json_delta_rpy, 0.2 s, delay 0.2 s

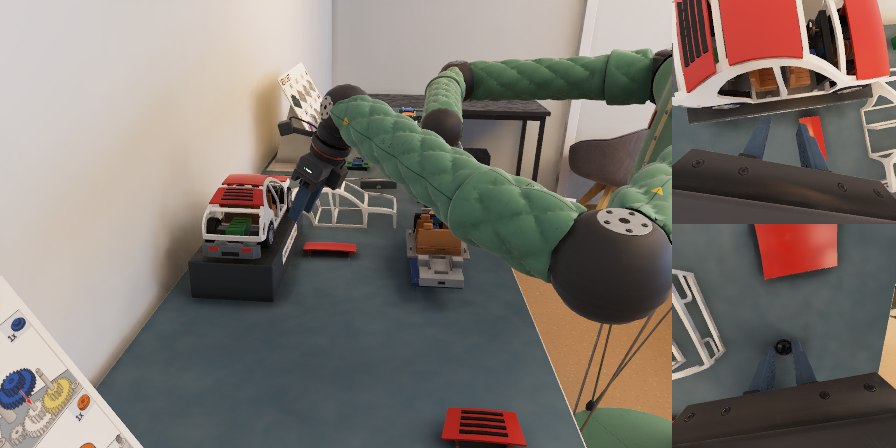R 577 147 869, 0 0 -100, -96 -28 0, 22. L 786 403 967, 42 -6 -91, -14 -99 0, 36. Camera 418 1312 1336, 29 -88 -38, -95 -32 1

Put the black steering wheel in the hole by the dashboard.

{"right": {"position": {"x": 0.0, "y": 0.0, "z": -0.5}, "grip": 0.16}, "left": {"position": {"x": 0.0, "y": -0.1, "z": 0.0}}}
